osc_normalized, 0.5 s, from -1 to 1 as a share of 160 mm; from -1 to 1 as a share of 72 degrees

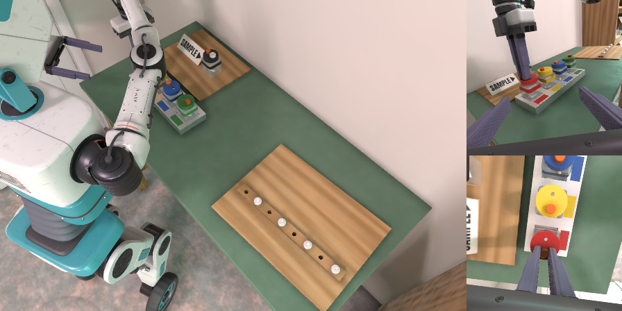R 554 71 113, 0 0 -100, -91 42 0, 15. L 444 202 119, 33 -92 -21, -94 -33 0, 128. Base. Camera -199 -640 996, 48 23 -84, 43 -90 0

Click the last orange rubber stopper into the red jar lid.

[0.003, 0.003, -0.010, -0.001, -0.005, 0.000, 0.59, 0.000, 0.000, 0.000, 0.000, 0.000, 0.000, -1.00, 0.000, 0.000, 0.000]
